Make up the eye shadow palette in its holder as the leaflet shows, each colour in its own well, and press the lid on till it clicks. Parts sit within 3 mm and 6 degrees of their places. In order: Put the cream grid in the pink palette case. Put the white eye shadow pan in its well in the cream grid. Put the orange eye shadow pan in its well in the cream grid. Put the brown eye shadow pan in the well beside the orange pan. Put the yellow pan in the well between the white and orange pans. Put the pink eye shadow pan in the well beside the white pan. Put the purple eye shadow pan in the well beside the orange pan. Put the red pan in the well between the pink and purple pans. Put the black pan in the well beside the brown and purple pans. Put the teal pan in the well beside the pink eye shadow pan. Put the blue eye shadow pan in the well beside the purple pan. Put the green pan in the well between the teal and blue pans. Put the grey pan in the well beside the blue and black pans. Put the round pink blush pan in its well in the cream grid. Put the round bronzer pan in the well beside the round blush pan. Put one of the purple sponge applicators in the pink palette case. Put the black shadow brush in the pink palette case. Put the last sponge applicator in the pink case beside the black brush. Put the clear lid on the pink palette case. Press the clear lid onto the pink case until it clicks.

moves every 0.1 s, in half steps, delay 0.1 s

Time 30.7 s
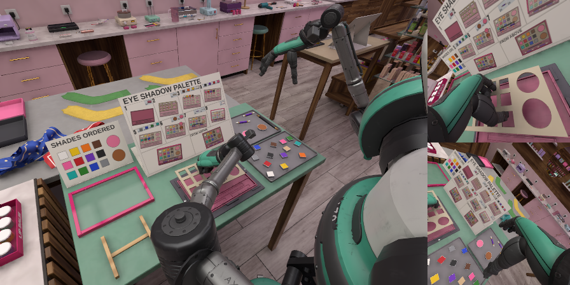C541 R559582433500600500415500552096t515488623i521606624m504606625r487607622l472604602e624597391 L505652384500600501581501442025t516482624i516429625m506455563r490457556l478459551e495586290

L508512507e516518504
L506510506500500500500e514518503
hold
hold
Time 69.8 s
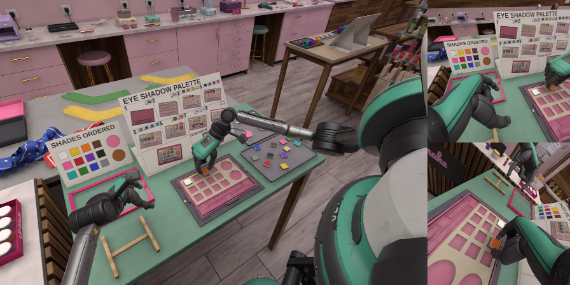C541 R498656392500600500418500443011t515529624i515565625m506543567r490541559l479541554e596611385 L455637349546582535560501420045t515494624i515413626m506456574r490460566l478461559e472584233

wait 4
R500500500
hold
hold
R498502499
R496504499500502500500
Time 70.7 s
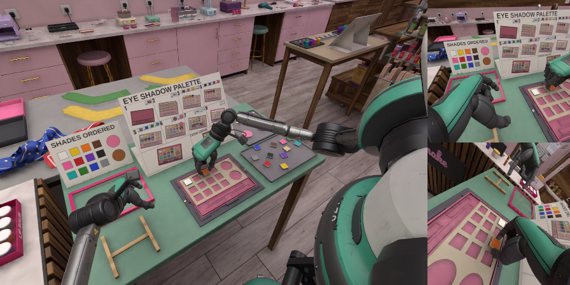C541 R498657392500600500418500443011t515529624i515565625m506543567r490541559l479541554e596611385 L455637349546582535560501420045t515494624i515413626m506456574r490460566l478461559e472584233

R497504497
R499502497
hold
hold
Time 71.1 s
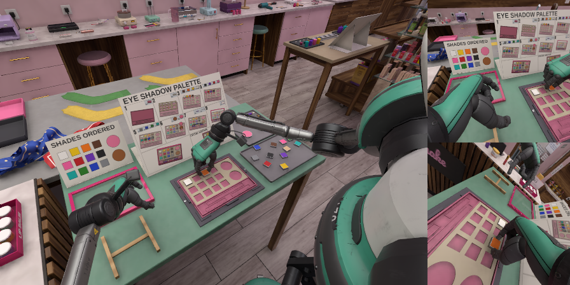C541 R498657392500600500418500443011t515529624i515565625m506543567r490541559l479541554e596611384 L455637349546582535560501420045t515494624i515413626m506456574r490460566l478461559e472584233

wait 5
Rt500503499i501497499
Rt500499500i500499500
Ri500501500
Rt500499500i500502500
Rt500498500i500503500
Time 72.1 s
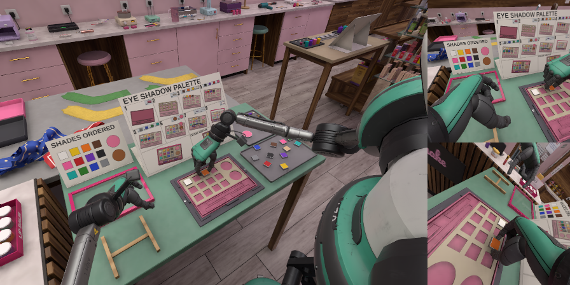C541 R498657392500600500418500443013t515527625i515566625m506543567r490541559l479541554e596611384 L455637349546582535560501420045t515494624i515413626m506456574r490460566l478461559e472584233

Ri500503500
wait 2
Ri499502500
hold
Rt500499500
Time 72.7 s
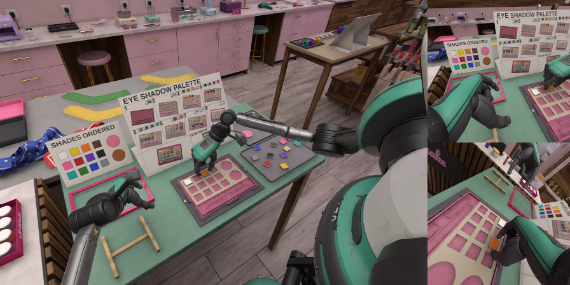C541 R498657392500600500418500443017t515525625i515570625m506543567r490541559l479541554e596611384 L455637349546582535560501420045t515494624i515413626m506456574r490460566l478461559e472584233

R500500500i500499500m500500502r500500502l500500502
Rm500500505r500498503
Rm500500505r500498503
Rm500500505r500499503l500500502
R502494501t501500500m500500502
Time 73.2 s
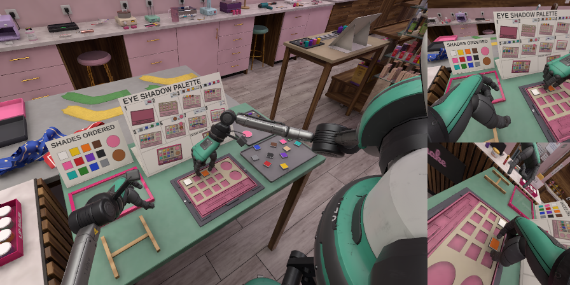C541 R498658392500600500418500443017t514524625i515570625m506543571r490539562l479541556e596611384 L455637349546582535560501420045t515494624i515413626m506456574r490460566l478461559e472584233

R502486501m500500502r500500502
R508478503500502500500r500501502l500498503
R514476507500504500500
R527480514500508500500
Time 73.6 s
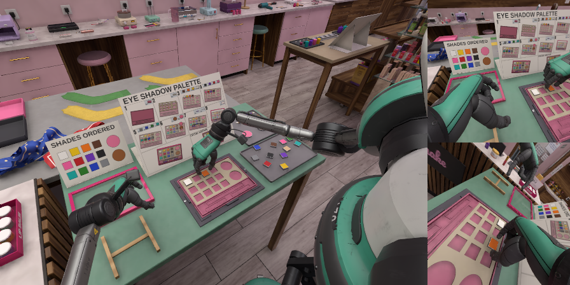C541 R498656392500600500418500443017t515524625i515570625m507543574r490539564l479541557e596611385 L455637349546582535560501420045t515494624i515413626m506456574r490460566l478461559e472584233

R544490524500514500500
R560496534500520500500
R571500540500524500500
R575500544500528500500e579486494
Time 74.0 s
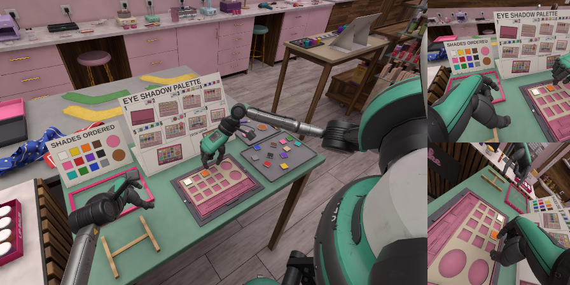C541 R507652397500600500412500452017t515524625i515570625m507543574r490540566l478539560e606609386 L455637349546582535560501420045t515494624i515413626m506456574r490460566l478461559e472584233

R579502547500528500500
R580502548500528500500t500499500
R582502549500528500500
R582500549500528500500i501500500
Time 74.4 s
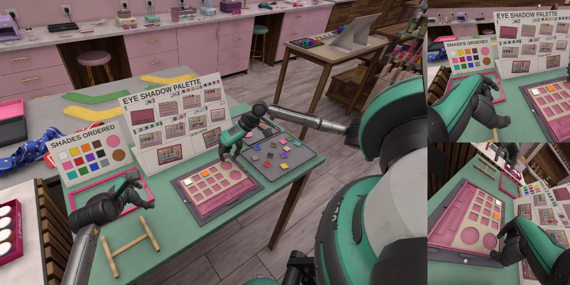C541 R523653406499600500405499470017t515524625i515570625m507543574r490540566l478539560e623605385 L455637349546582535560501420045t515494624i515413626m506456574r490460566l478461559e472584233

R580500548499528497500
R579498547499528497500i500501500
R579500547501528498500
R580500548500528500500t500499500
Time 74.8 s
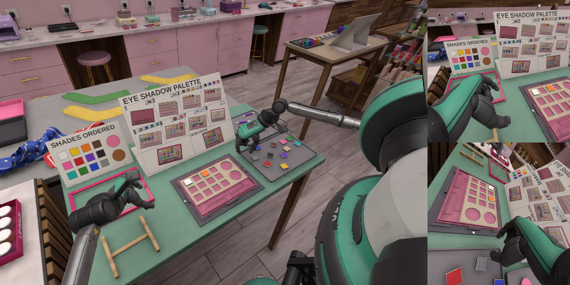C541 R539653417499600500400499490018t515524625i515570625m507543574r490540566l478539560e636600381 L455637349546582535560501420045t515494624i515413626m506456574r490460566l478461559e472584233

R583500547500528500500
R579500546501528498500
R572502541501526498500
R565502538501524498500
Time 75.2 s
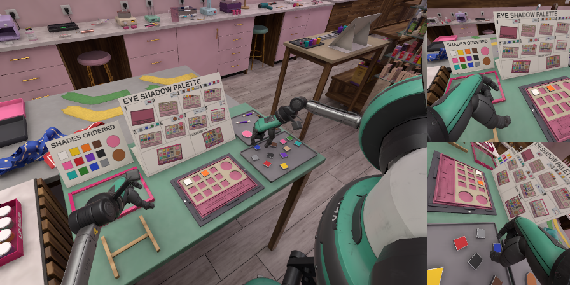C541 R554652425499600500400499508019t515523625i515571625m507543574r490540566l478539560e645599373 L455637349546582535560501420045t515494624i515413626m506456574r490460566l478461559e472584233

R557500536501520498500
R549500530499518497500
R539504522500514500500
R529512515500510500500
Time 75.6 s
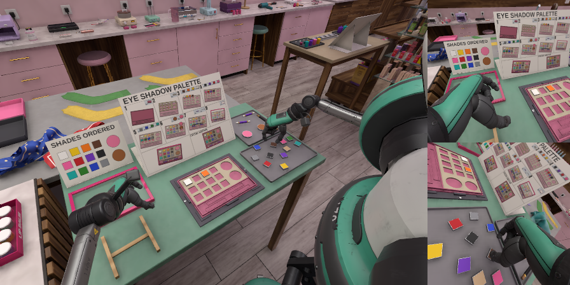C541 R567652433499600501403499524019t515523625i515571625m507543574r490540566l478539560e649600368 L455637349546582535560501420045t515494624i515413626m506456574r490460566l478461559e472584233

R516518508
R505520504
R500518500
R501514498
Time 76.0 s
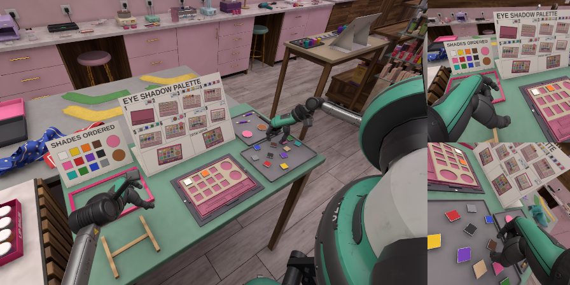C541 R573655436499600500405499530019t515523625i515571625m507543574r490540566l478539560e649601367 L455637349546582535560501420045t515494624i515413626m506456574r490460566l478461559e472584233

hold
R500500500
hold
hold
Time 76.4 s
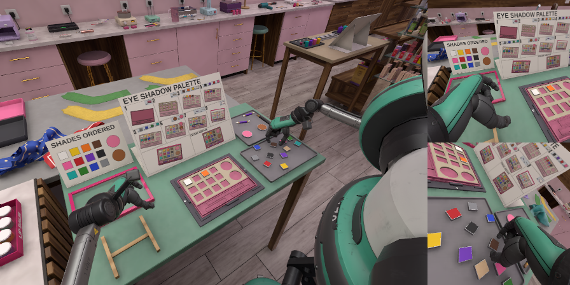C541 R573657436500600500405500530019t515523625i515571625m507543574r490540566l478539560e649601366 L455637349546582535560501420045t515494624i515413626m506456574r490460566l478461559e472584233

hold
R500500500500502500500
R499502502
R497504501
R497506501
R497506501
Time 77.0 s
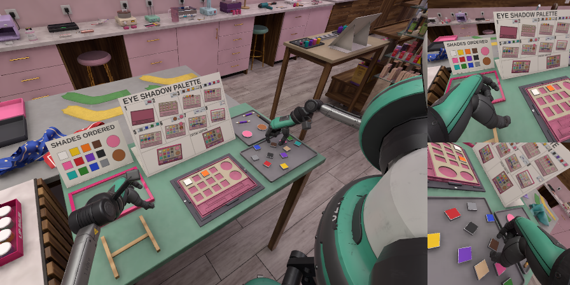C541 R572658436500600500405500531019t515523625i515571625m507543574r490540566l478539560e649601367 L455637349546582535560501420045t515494624i515413626m506456574r490460566l478461559e472584233

R500506500
R500506500
R500508500
R500508500
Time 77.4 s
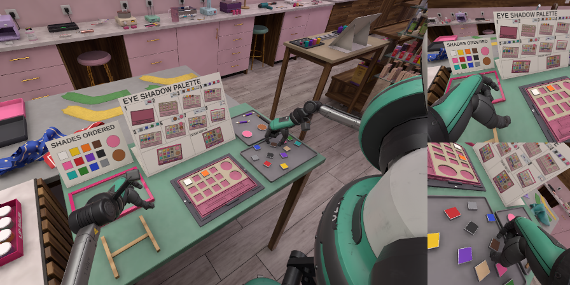C541 R572659436500600500405500531019t515523625i515571625m507543574r490540566l478539560e648602367 L455637349546582535560501420045t515494624i515413626m506456574r490460566l478461559e472584233

R501506498
R500500500
hold
R500500500t500499500
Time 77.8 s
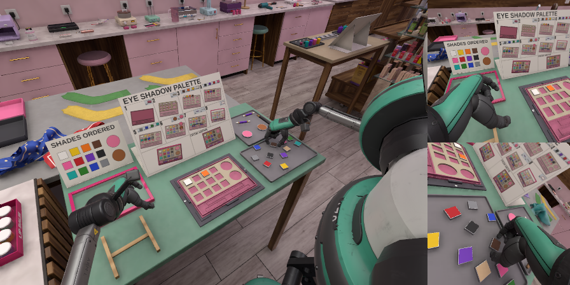C541 R572660436500600500405500531019t515523624i515571625m507543574r490540566l478539560e648602367 L455637349546582535560501420045t515494624i515413626m506456574r490460566l478461559e472584233

Ri500501500
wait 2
Rt500502500i500498500
R503500499t500505500i500495500
hold
Rt500505500i500495500
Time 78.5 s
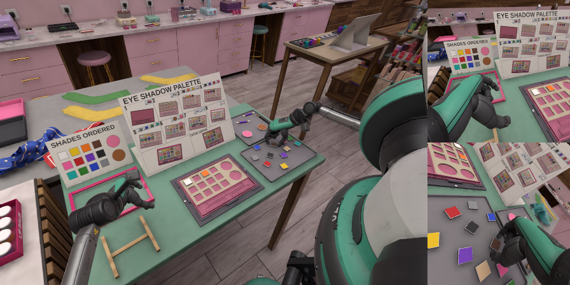C541 R572660436500600500405500531017t515524624i515570625m507543574r490540566l478539560e648602366 L455637349546582535560501420045t515494624i515413626m506456574r490460566l478461559e472584233

Rt500505500i500495500
Rt500505500i500495500
Rt500502499i500497499
R500500500t501506498i501494498m500500498r500500498l501501498
R500494500m500500497r500500497
R499486502t501507499i501493499m500500497l501500497
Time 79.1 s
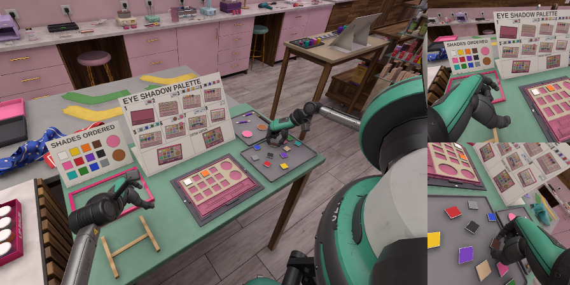C541 R572660436500600500405500531012t515528625i515566626m507543574r490540566l478539560e648602366 L455637349546582535560501420045t515494624i515413626m506456574r490460566l478461559e472584233

R499478502m500500497r500500497l500500498
R498472499
R490470492500502500500m500500497r500500497l500500498
R479474486500506500500
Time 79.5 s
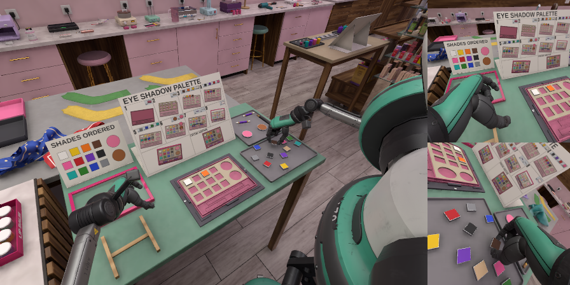C541 R572656436500600500405499531011t515528625i515565626m507543570r491540562l479540556e649601367 L455637349546582535560501420045t515494624i515413626m506456574r490460566l478461559e472584233

R464482476500510500500t500507498m500500497r499501498l500501498
R448492468500514500500
R435496462500518500500
R428498457500522500500
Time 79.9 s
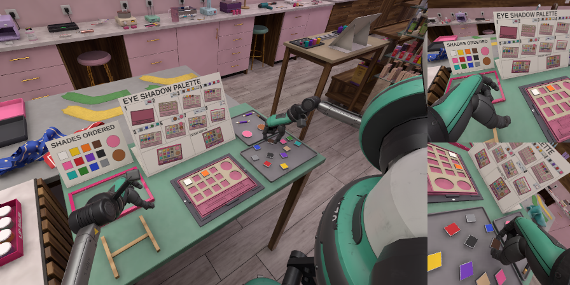C541 R567652433500600500407500536011t515528625i515565626m507543567r490541559l479540554e649601367 L455637349546582535560501420045t515494624i515413626m506456574r490460566l478461559e472584233

R425500456500522500500
R426502456500522500500
R427500455500522500500
R427496455499522502500
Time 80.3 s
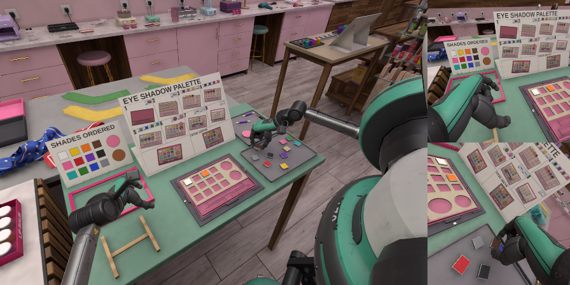C541 R550653423500600500414500551011t515528624i515565626m507543566r490541559l478541554e643606368 L455637349546582535560501420045t515494624i515413626m506456574r490460566l478461559e472584233

R425496454499522502500
R425496454500520500500
R426498452500520500500
R428498453500522500500
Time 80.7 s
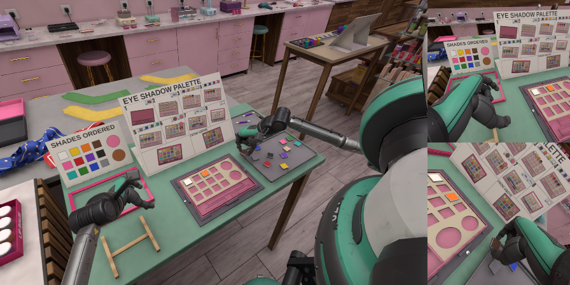C541 R535652413500600500423500564011t515528624i515565626m507543566r490541559l478541554e633614368 L455637349546582535560501420045t515494624i515413626m506456574r490460566l478461559e472584233

R432498454502520501500
R436498460502518501500
R440498466500516500500
R443498469500516500500
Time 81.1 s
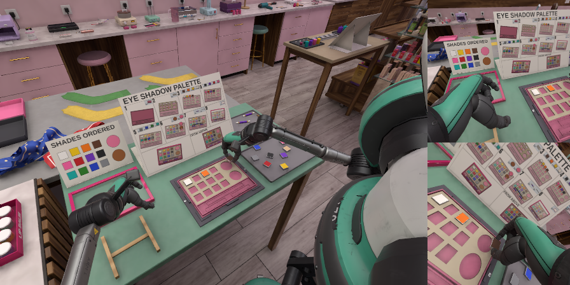C541 R521652404500600501433500574011t515528624i515565626m507543566r490541559l478541554e618621366 L455637349546582535560501420045t515494624i515413626m506456574r490460566l478461559e472584233

R449498471500514500500
R456498474500512500500
R467504480499510502500
R476510485499508502500
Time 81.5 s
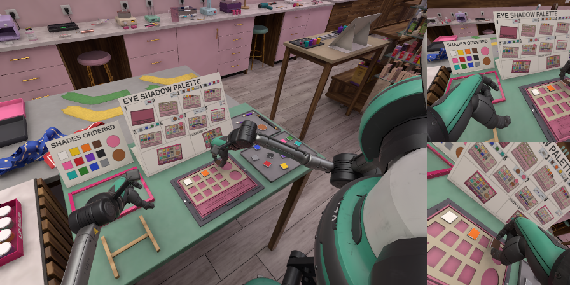C541 R511652399500600500440500580011t515528624i515565626m507543566r490541559l478541554e606625363 L455637349546582535560501420045t515494624i515413626m506456574r490460566l478461559e472584233

R486516493500504500500
R493518495
R500518500
R502516501
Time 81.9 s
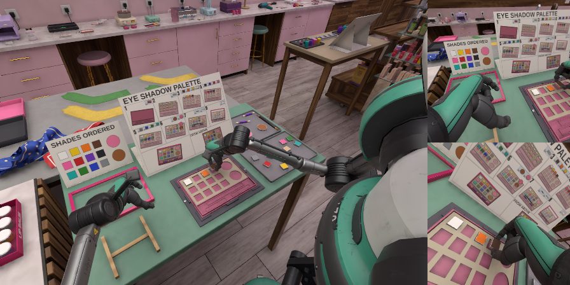C541 R506654396500600500444500583011t515528624i515565626m507543566r490541559l478541554e602626361 L455637349546582535560501420045t515494624i515413626m506456574r490460566l478461559e472584233

hold
R500502500
hold
R500500500
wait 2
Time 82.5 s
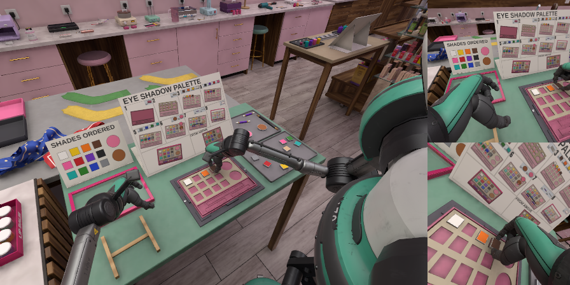C541 R506657396500600500444500583011t515528624i515565626m507543566r490541559l478541554e603626361 L455637349546582535560501420045t515494624i515413626m506456574r490460566l478461559e472584233

hold
R499500502500502500500
R497502501
hold
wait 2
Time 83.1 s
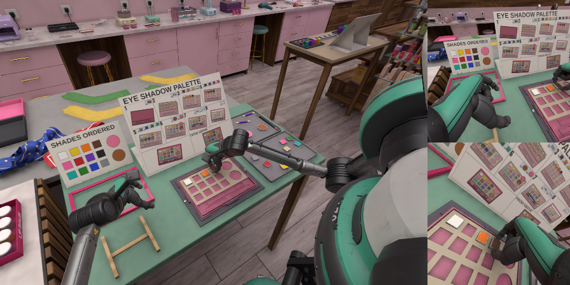C541 R506657396500600500445500583011t515528624i515565626m507543566r490541559l478541554e602626361 L455637349546582535560501420045t515494624i515413626m506456574r490460566l478461559e472584233

Rt501506499m500501500r500501500
hold
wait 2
R503500499
R503500499500502500500
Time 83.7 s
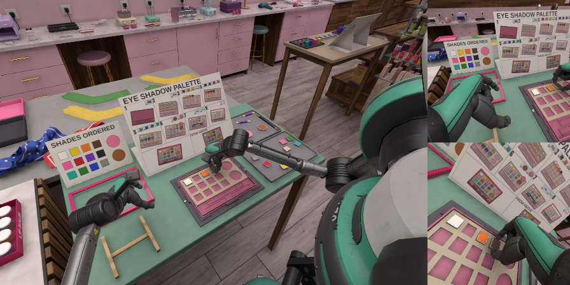C541 R506657396500600500445500583011t515528625i515565626m507544566r490542559l478541554e602626361 L455637349546582535560501420045t515494624i515413626m506456574r490460566l478461559e472584233

hold
hold
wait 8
Rt500504499i500496499
Rt500501500i500499500
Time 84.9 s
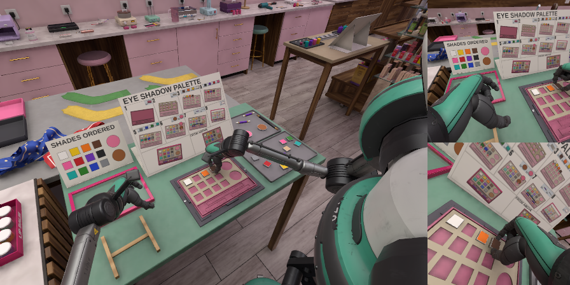C541 R506657396500600500445500584011t515528625i515565626m507544566r490542559l478541554e602627361 L455637349546582535560501420045t515494624i515413626m506456574r490460566l478461559e472584233

Rt500499500i500501500
Rt500498500i500502500
Rt500498500i500502500
Rt500497500i500503500
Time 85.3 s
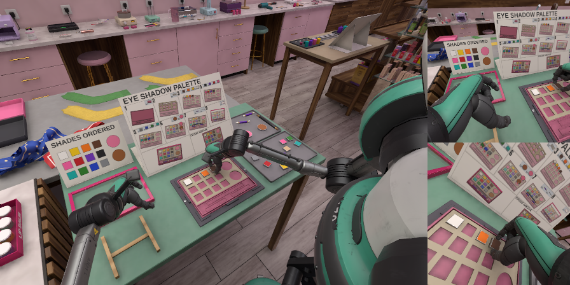C541 R506657396500600500445500584014t515526625i515567626m507544566r490542559l478541554e602627361 L455637349546582535560501420045t515494624i515413626m506456574r490460566l478461559e472584233

Rt500498500i500504500
hold
Ri500504500
R500500500
Ri500504500
hold
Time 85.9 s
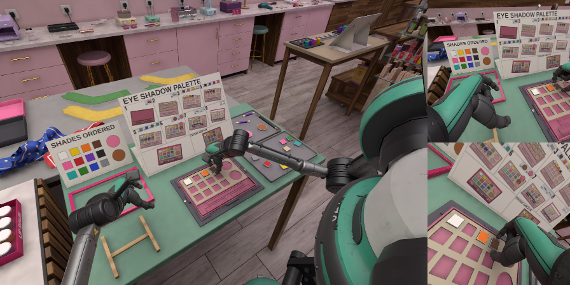C541 R506657396500600500445500584018t515524625i516569625m507544566r490542559l478541554e602627361 L455637349546582535560501420045t515494624i515413626m506456574r490460566l478461559e472584233

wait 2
R500490500i499504501
R504482501500498500500
R512480502500494500500i499502500m500500501r500500501l500500501
R520484503500490500500i500497500m500499504r500500502l500499502
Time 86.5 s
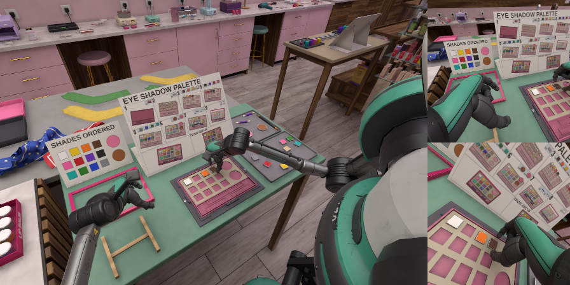C541 R507655396500600500445500583020t515524625i515573626m507544566r490542559l478541554e602626361 L455637349546582535560501420045t515494624i515413626m506456574r490460566l478461559e472584233

R530490505500484500500t500501500m500499505l501498503
R541496504500478500500t501500500i500497500m499500505r500500502l501498503
R551500506500472500500m499500502r500500502
R557502508500468500500i500499499m500500502r500500502l500500502
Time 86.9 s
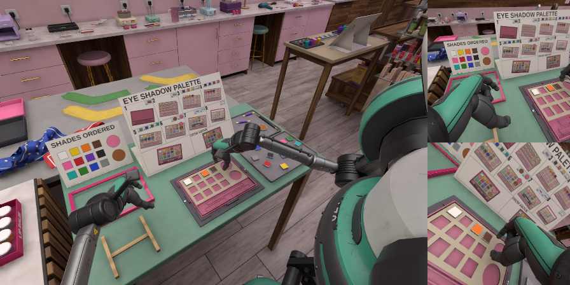C541 R514653397500600501434499575017t515524625i515570626m506543572r490541562l479539557e610625363 L455637349546582535560501420045t515494624i515413626m506456574r490460566l478461559e472584233

R559500507500466500500m500500502r500500502
R560500505498466499500r500500502
R562500505498464499500l500500501
R562500505500464500500t499500500r500499501
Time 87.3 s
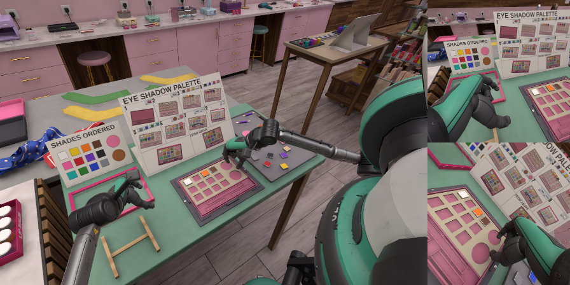C541 R526653398500600500418500557017t516524625i515570625m506543574r490541564l478539559e627618367 L455637349546582535560501420045t515494624i515413626m506456574r490460566l478461559e472584233

R562500505500466500500r500499501
R562500505498466499500
R560498505498464499500r500500501
R559498507500464500500t500499500i500501500r500500501
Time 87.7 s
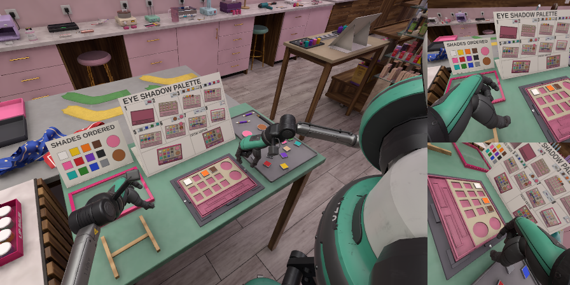C541 R539653399500600500406500535017t515524625i515570625m506543574r490540565l478539560e642606370 L455637349546582535560501420045t515494624i515413626m506456574r490460566l478461559e472584233

R561498507500466500500
R563498508500466500500
R562498505500466500500
R559498507498464499500
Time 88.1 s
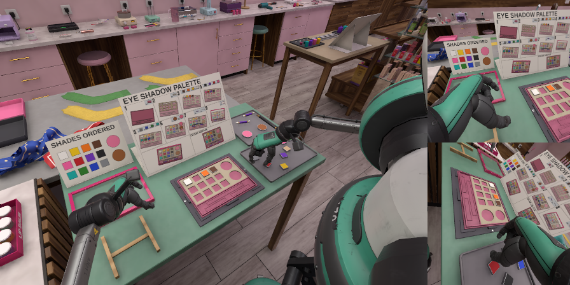C541 R551653401499600501401499510019t515523625i515571625m506543574r490540566l478539560e652594369 L455637349546582535560501420045t515494624i515413626m506456574r490460566l478461559e472584233

R559498507499464497500e518496474
R559498507501464498500e512512468
R557500506500468500500e507518469
R554500504498470499500t500499500e502518475
